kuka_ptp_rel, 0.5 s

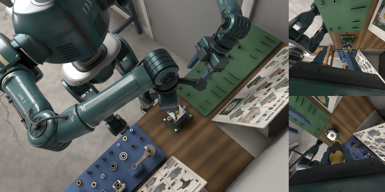R joints 96 4 -81 77 -86 100 -157, 461 48 241, 0 1 -100, 78 -63 0, 33. L joints 65 58 -62 100 -68 88 108, 416 198 160, -22 -54 -81, 93 -38 0, 60. Torso joints 481. Base. Camera 692 -94 888, -42 14 -89, 66 72 -20

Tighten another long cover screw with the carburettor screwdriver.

R: PTP_REL {A1 -0.05, A2 -0.44, A3 -0.14, A4 -0.82, A5 -0.13, A6 -0.13, A7 -0.41}
R: GRIP(0.0)
L: PTP_REL {A1 0.00, A2 -0.03, A3 -0.01, A4 -0.07, A5 0.00, A6 0.02, A7 -0.03}
